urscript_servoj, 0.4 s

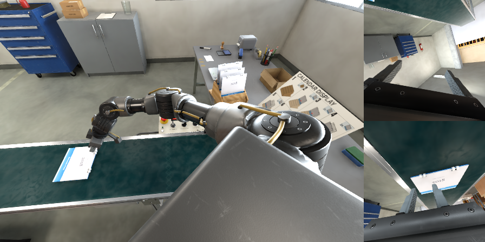R joints 66 13 -78 63 -46 -17 74, 683 -20 70, 38 44 -81, -75 66 0, 40. L joints 45 30 -37 135 -30 -100 46, 586 222 384, 96 15 -22, -2 85 52, 110. Torso joints 695. Base. Head -46 49. Camera 105 -56 688, 46 -47 -75, -72 -70 0
servoj([1.1496, 0.2264, -1.3692, 1.0950, -0.8086, -0.3019, 1.2858]) # right
rq_move(163) # right
servoj([0.7828, 0.5193, -0.6386, 2.3566, -0.5290, -1.7459, 0.7974]) # left
rq_move(0) # left
set_torso([0.695])
set_base([0.000, 0.000, 0.0000])
set_head([-0.8010, 0.8504])

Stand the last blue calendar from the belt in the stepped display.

servoj([1.1245, 0.2026, -1.3826, 1.0334, -0.7655, -0.2833, 1.2416]) # right
